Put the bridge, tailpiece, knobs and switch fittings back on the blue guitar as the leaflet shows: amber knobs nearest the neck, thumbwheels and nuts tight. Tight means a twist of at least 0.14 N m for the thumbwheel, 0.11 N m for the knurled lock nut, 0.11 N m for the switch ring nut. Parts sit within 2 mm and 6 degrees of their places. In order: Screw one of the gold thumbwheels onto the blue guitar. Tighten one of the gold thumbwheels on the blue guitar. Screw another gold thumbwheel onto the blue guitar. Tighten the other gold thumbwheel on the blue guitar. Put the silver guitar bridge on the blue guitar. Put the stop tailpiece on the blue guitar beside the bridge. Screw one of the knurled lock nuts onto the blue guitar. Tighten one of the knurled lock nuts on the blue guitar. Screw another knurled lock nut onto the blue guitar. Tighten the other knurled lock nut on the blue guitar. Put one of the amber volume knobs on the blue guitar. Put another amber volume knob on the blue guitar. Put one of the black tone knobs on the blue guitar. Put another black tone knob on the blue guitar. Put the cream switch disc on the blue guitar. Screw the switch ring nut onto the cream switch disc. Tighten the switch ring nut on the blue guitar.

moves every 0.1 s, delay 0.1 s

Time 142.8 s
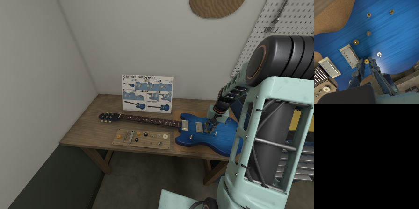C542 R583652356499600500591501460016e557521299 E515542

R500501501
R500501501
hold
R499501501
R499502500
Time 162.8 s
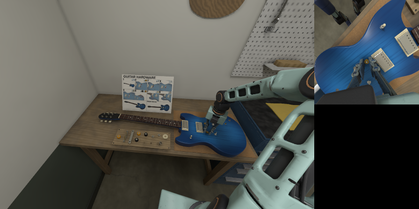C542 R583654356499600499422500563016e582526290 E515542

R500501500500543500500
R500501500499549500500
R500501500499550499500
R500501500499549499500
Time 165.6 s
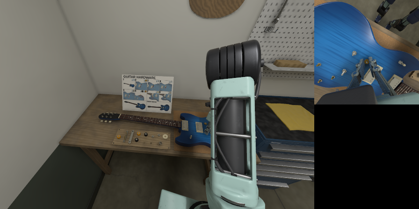C542 R584654356500600499409500458016e536527310 E515542

R499501500500547500500
R499501500500537500500
R499501501500524500500
R499501501499512500500
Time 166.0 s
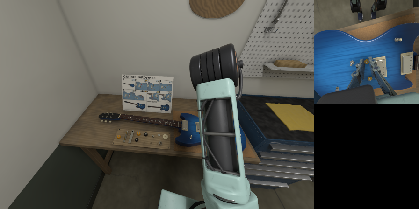C542 R584654356500600499402500518016e531529312 E515542

hold
hold
hold
hold
hold
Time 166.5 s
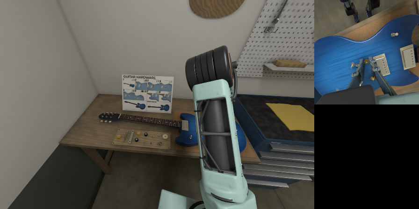C542 R584654356500600498403500525016e530530312 E515542

hold
hold
R499501501500499500515
R499501501500499500506
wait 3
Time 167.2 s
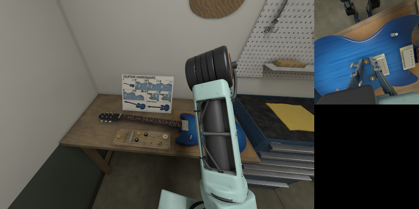C542 R583654357500600498403500524022e531530312 E515542

R501500500500493500500
R501499501500484500500
R501499501501469500500
R500499501501455500500
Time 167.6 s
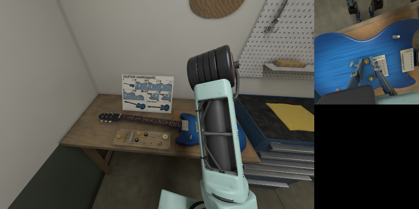C542 R584654357500600499400500507023e533529311 E515542

R500500499500448500500
R500501500500446500500
R500501499500445501500
R501500499500447501500
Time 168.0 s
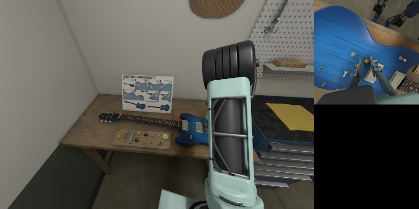C542 R583654357501600499424500435023e541525308 E515542

R501499500501446500500
R500500500501446500500
R500500500500447500500
R500500500500448500500
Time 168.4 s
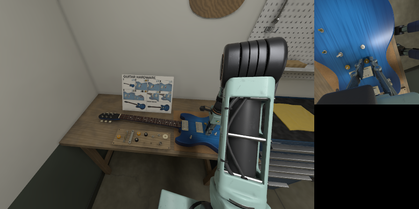C542 R583654357501600501495501400023e548523305 E515542

R500500501500446501500
R500500500500446501500
R500499500500446500500
R499499500500447500500
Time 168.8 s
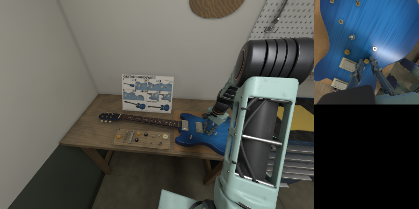C542 R583654356499600501568501427023e555522302 E515542

R499500500500447501500
R501501500500448501500
R501501500501446500500
R499500500501446500500
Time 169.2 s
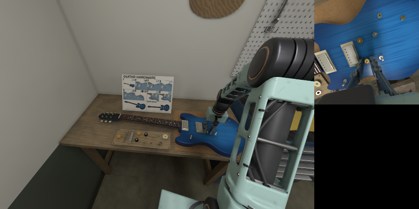C542 R583654356499600500600501499023e561522299 E515542

R499500500500447500500
R500501500500447500500
R500501499500447501500
R500500499500446501500
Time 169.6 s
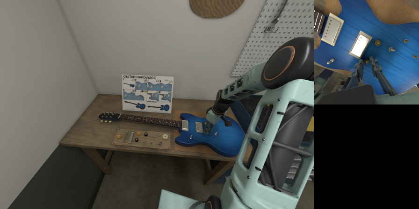C542 R583654356499600500570501572023e568522296 E515542

R500500500500447500500
R500500501500447500500
R500500500500446500500
R501500500501446501500e514503494
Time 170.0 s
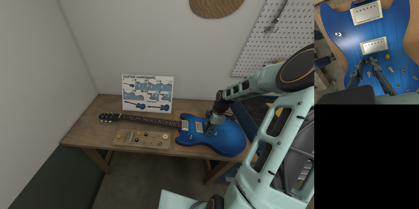C542 R584654356499600498497502600023e575524294 E515542

R501500500501446501500
R500500500501448500500
R500500500500461500500
R500501500500474500500
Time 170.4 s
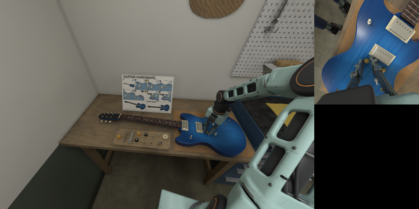C542 R584654357500600499428500569023e581525291 E515542

R500501500500487500500
hold
hold
R499501500500500500489
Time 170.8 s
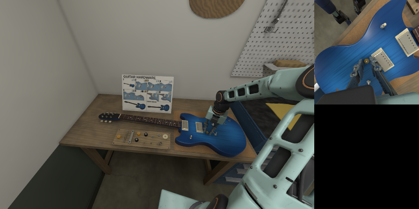C542 R584654357500600499417501556022e582526291 E515542

hold
hold
hold
hold
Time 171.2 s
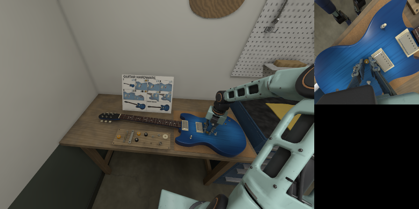C542 R584655356500600499417501556016e582526291 E515542

R500500500500500500494
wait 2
R500500500500508500500
R501500501500518500500
R501501501500532500500
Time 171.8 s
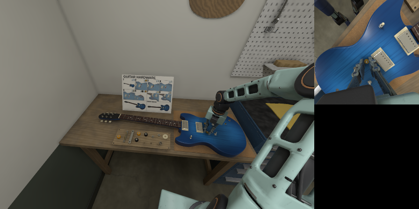C542 R584655356500600498425501566016e581526292 E515542

R501501501500544500500
R500501500500549500500
R500501500500550499500
R500501500499549499500
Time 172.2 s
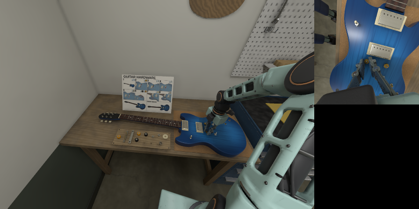C542 R584655356499600499485501599016e575524294 E515542

R500501501499550500500
R501501500500549500500
R501501500500550499500
R501501500499550499500
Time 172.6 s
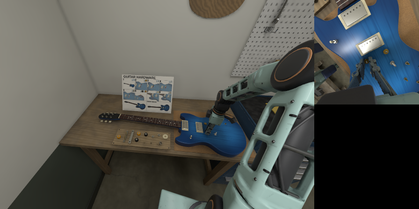C542 R584655356498600500557501582016e568522296 E515542

R501501500499549500500
R501501500499550500500
R501501500499550499500
R500500500499550499500
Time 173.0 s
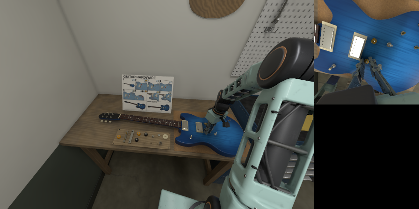C542 R583655356498600500598502522016e562522299 E515542

R500500500500550500500
R500500500500549500500
R500500500499549499500
R500500500499550499500
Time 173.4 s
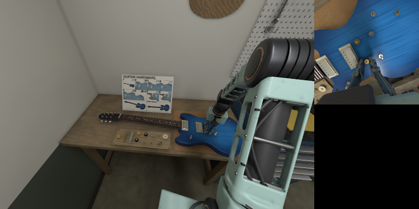C542 R583655356499600500586501449016e556522302 E515542

R500500500500550500500
R500499500500550500500
R500499500499549499500
R500499500499549499500
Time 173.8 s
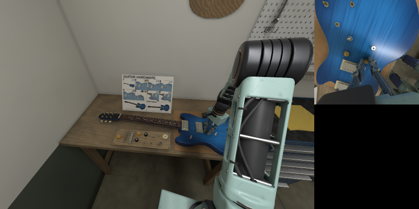C542 R583655356500600500528500404016e550523304 E515542

R500499500500550500500
R500499500500550500500
R500499500499549499500
R500499500499550499500
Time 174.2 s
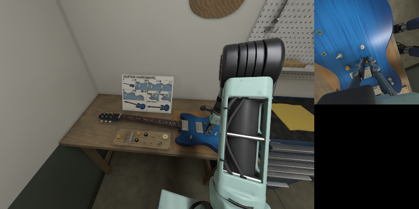C542 R583655357500600500455500411016e543525307 E515542

R500499500500550499500
R500500500500550499500
R500500500500550500500
R500500500500549500500
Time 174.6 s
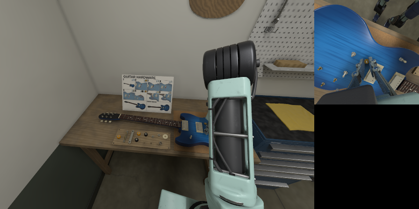C542 R584655357500600500406500467016e537527310 E515542

R500500500499547499500
R499500500499536499500
R499500500500524500500
R499500500500512500500
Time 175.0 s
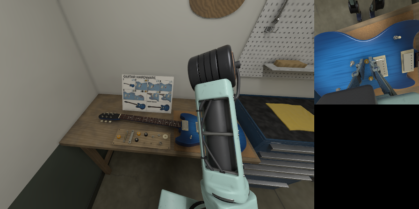C542 R584655356500600499402500521016e531530312 E515542

hold
hold
hold
hold
hold
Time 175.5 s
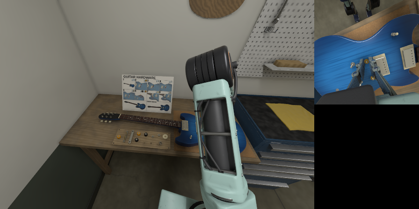C542 R584655356500600499403500524016e531530312 E515542

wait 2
R499500500500500500514
R499500500500500500506
R500500500
hold
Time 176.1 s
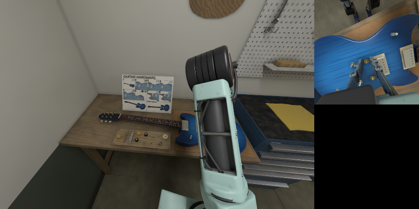C542 R583655357500600499403500524022e531530312 E515542

R501501500500499500500
R500500500500493500500
R500499500500484500500
R501499500500469500500
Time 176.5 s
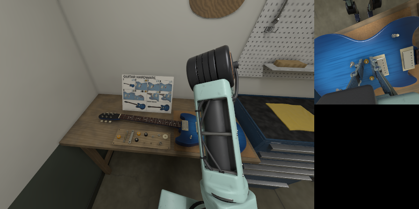C542 R583654357500600499401500513022e532529312 E515542

R501499501500455500500
R500500500500448500500
R500500500501446501500
R500500499500446501500
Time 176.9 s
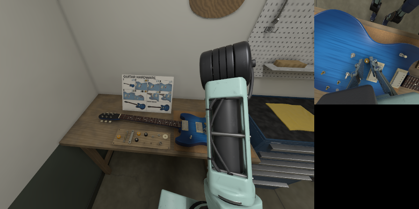C542 R584654357500600500418500443022e539526309 E515542

R500500500500447500500
R500500501501446500500
R500500499501447500500
R500500499500447500500
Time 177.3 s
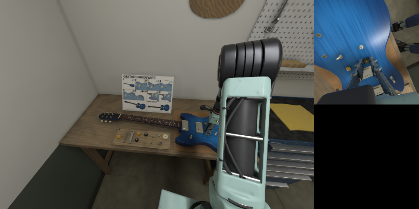C542 R583654357501600501485501401022e546523305 E515542

R499500500500447501500
R500500500500446501500
R501500500500446500500
R500500500500447500500
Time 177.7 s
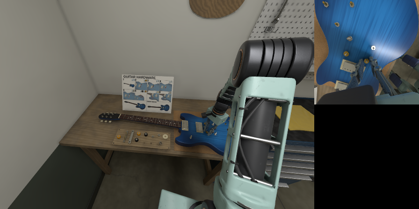C542 R583654356500600501561501421022e553522302 E515542

R499500500500448501500
R499500500500447501500
R500501500500447500500
R501500500501447500500
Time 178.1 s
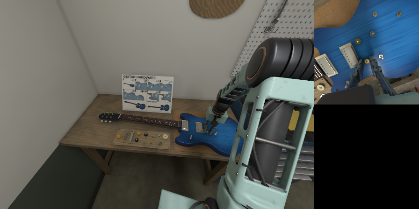C542 R583654356499600500599501490022e560522300 E515542

R501500500500447501500
R500500499500447501500
R500501500500446500500e512501495
R500500500501446500500
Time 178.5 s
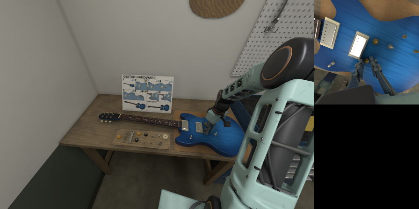C542 R583654356499600500577501564022e566522297 E515542

R499500501500447500500
R500500500500447500500
R500500500500447501500
R500500499500446501500
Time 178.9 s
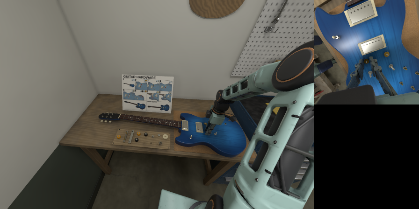C542 R584654356499600499506502600022e573523294 E515542

R500500500501447500500
R499500500501447500500
R500500500500449500500
R500501500500460500500
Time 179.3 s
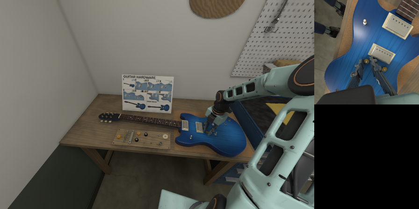C542 R584654357500600499433501574022e580525292 E515542

R499502501500474501500
R499501500500487501500
hold
hold
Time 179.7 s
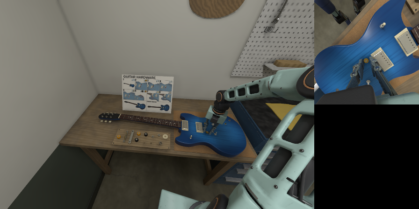C542 R584654357500600499417500555022e583526291 E515542

R499501499500501500490
hold
hold
R499501501
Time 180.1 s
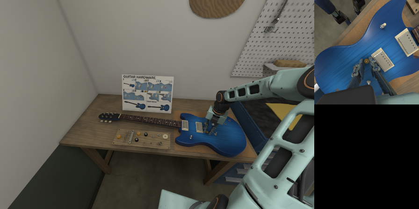C542 R584654357500600499417500556017e582526291 E515542

hold
R499501501500500500493
R499501501500500500504
hold
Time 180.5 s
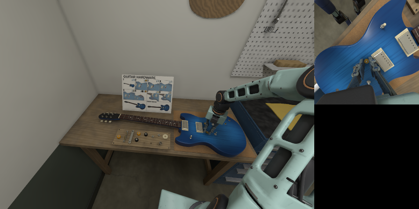C542 R584654357500600499417501556016e582526291 E515542

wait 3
R500501501500508500500
R500501500500517500500
R500501500500528500500
R501501500500537500500
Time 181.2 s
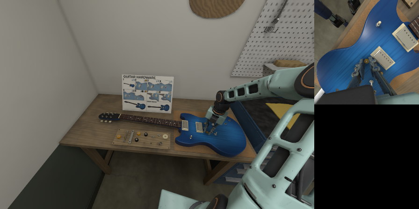C542 R584654356499600499433500574016e580525292 E515542

R501501500499541500500
R500501500499542500500
R501501500500543499500
R501501500500542499500
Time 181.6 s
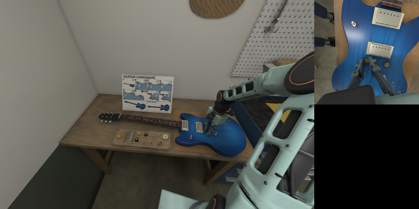C542 R584654356499600499488501599016e575523294 E515542

R501501500499542500500
R501502500499542500500
R500502500499542499500
R500502500499541499500
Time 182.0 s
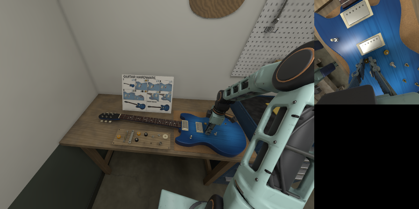C542 R584654356498600499550501587016e569522296 E515542

R500501500500541500500
R500501500500541500500
R500501500499543500500
R500501500499542500500
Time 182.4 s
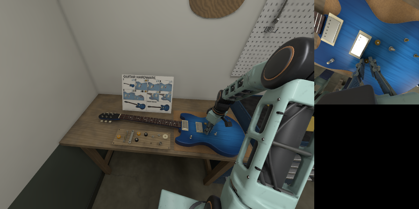C542 R583654356498600500591502541016e564522298 E515542

R500501500500541499500
R500501500500541499500
R500501500499541500500
R500501500499542500500
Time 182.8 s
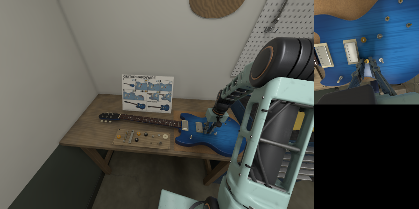C542 R583654356499600500598501479016e559522300 E515542

R500502500500541500500
R500502500500541500500
R500502501499541500500
R500502501499541499500
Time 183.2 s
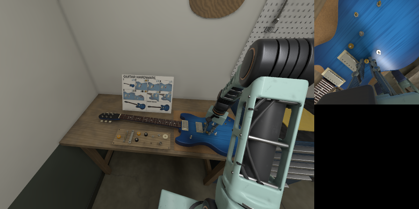C542 R583654356499600500567501426016e554522303 E515542

R500502500500541499500
R500502500500541500500
R500502500500541500500
R500501500500541499500
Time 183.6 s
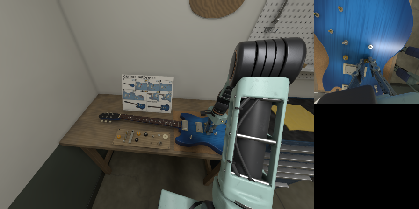C542 R583654357500600501511501401016e549523305 E515542

R500501501499542499500
R501501501499542500500
R500501501500542500500
R500501500500540500500
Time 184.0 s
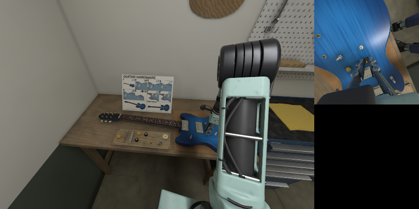C542 R583655357500600500451500413016e543525307 E515542

R500500501500530500500e487504505
R500500500500498500500
hold
hold
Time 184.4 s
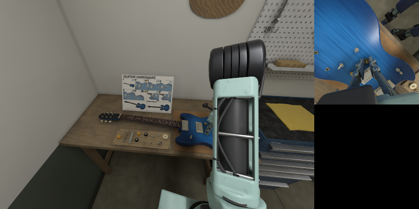C542 R583655357500600500440500420016e541525308 E515542

hold
R500500500500500500500
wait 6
R500500500500501500500
R500500500500502500500
R500500500500503500500
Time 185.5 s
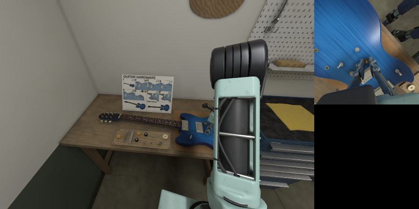C542 R583655357500600500439500421016e541525308 E515542

R500500500500503500500
R500500500500503500500
R500500500500503500500
R500500500500503500500
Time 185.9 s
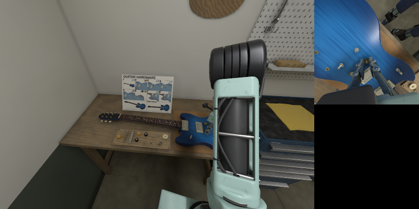C542 R583655357500600500436500423016e540525308 E515542

R500500500500503500500
hold
hold
R500500500500501500500
